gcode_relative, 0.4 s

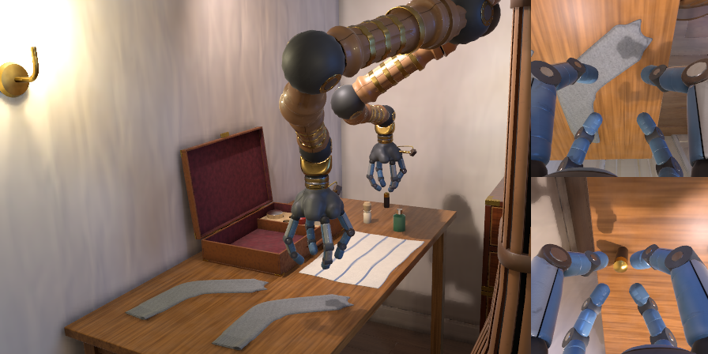R 422 -595 872, -2 -8 -100, 80 59 -6, 47, tips 0 -33 179, 33 -1 178, 0 33 178, -33 0 178. L 406 302 929, 0 0 -100, -82 -58 0, 80, tips 0 50 179, 49 0 179, 0 -49 179, -49 0 179. Base. Camera -35 1590 1484, 40 -88 -25, -92 -40 -5

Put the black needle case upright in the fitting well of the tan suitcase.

T1 G91 G1 X-0.2 Y-0.5 Z-29.4 A-0.3 B-0.2 C-0.5 S47.1
T2 G91 G1 X0.0 Y-0.3 Z0.1 A0.0 B0.0 C0.0 S79.3
